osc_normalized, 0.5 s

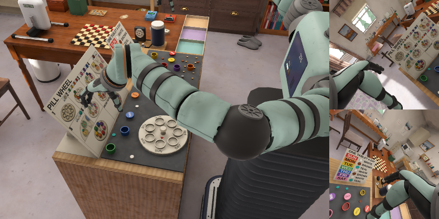R 576 -437 371, 0 0 -100, 81 -59 0, 81, tips 13 -10 103, 18 89 104, 3 89 105. L 599 261 380, 0 0 -100, -100 5 0, 81, tips 13 10 103, 18 -89 104, 3 -89 105. Camera 325 713 881, 15 -68 -72, -98 -22 1

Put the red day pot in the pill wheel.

[0.003, 0.003, -0.298, 0.000, 0.005, 0.000, -1.00, 0.000, 0.000, 0.000, 0.000, 0.000, 0.000, 0.000, 0.000, 0.000, 0.004, 0.000, -0.300, -0.005, 0.013, 0.000, -1.00, 0.000, 0.000, 0.000, 0.000, 0.000, 0.000, 0.000, 0.000, 0.000]
